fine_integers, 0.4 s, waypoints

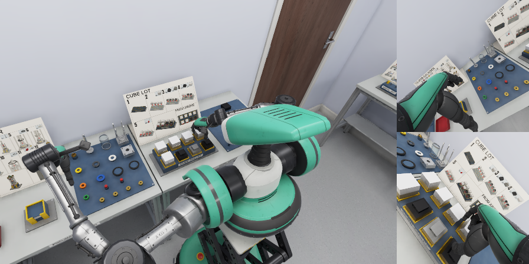R 461 -32 119, 1 -2 -100, 94 34 0, 39, tips 15 10 124, 16 84 125, 7 43 74, -10 40 66, -22 39 60. L 369 565 332, -1 0 -100, -100 1 1, 96, tips 15 12 123, 21 -106 124, 4 -106 125, -13 -107 122, -28 -104 102. Base. Camera -225 442 1017, 57 -39 -72, -51 -86 6
46103,-3216,11875,17983,25495,-155,3887,1536,972,12428,1552,8397,12526,662,4322,7448,-1023,4015,6621,-2169,3895,5955,36933,56521,33198,22116,-22251,-91,9600,1507,1199,12309,2108,-10567,12423,398,-10620,12530,-1253,-10691,12154,-2812,-10439,10221,0,0,0

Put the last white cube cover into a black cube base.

48198,-17742,10712,14892,27532,-191,3938,1532,982,12429,1555,8450,12526,663,4323,7459,-1032,4031,6544,-2145,3893,5960,36915,56519,33224,22124,-22256,-106,9600,1503,1198,12309,2112,-10566,12424,395,-10619,12530,-1256,-10691,12154,-2815,-10438,10222,2,-2,3
